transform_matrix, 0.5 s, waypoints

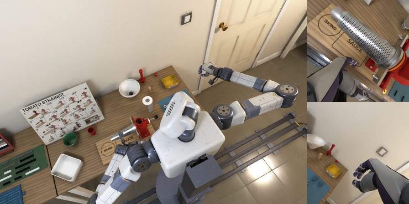R 476 -397 1124, 37 8 -93, 91 19 38, 8, tips 15 35 125, 23 59 125, 6 59 125, -10 40 66, -22 39 60. L 301 184 909, 6 -85 -52, -41 -50 76, 90, tips 15 6 124, 24 -99 125, 7 -99 125, -10 -40 66, -22 -39 59. Base. Camera -215 212 2270, 48 -16 -86, -43 -90 -7
right matrix: -0.206 0.906 0.369 0.476 0.979 0.190 0.078 -0.397 0.001 0.378 -0.926 1.124; gripper: 0.008; thumb: 0.015 0.035 0.125; index: 0.023 0.059 0.125; middle: 0.006 0.059 0.125; ring: -0.010 0.040 0.066; little: -0.022 0.039 0.060
left matrix: 0.909 -0.414 0.059 0.301 -0.170 -0.495 -0.852 0.184 0.382 0.764 -0.520 0.909; gripper: 0.090; thumb: 0.015 0.006 0.124; index: 0.024 -0.099 0.125; middle: 0.007 -0.099 0.125; ring: -0.010 -0.040 0.066; little: -0.022 -0.039 0.059
base: 0.000 0.000 0.000

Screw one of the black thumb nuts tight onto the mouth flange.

right matrix: -0.206 0.906 0.370 0.476 0.979 0.190 0.080 -0.397 0.002 0.378 -0.926 1.124; gripper: 0.009; thumb: 0.016 0.035 0.125; index: 0.024 0.059 0.125; little: -0.021 0.039 0.060
left matrix: 0.811 -0.575 0.106 0.296 -0.375 -0.651 -0.659 0.042 0.448 0.495 -0.744 0.882; gripper: 0.096; thumb: 0.015 0.012 0.123; index: 0.024 -0.105 0.124; middle: 0.007 -0.105 0.125; little: -0.021 -0.039 0.059
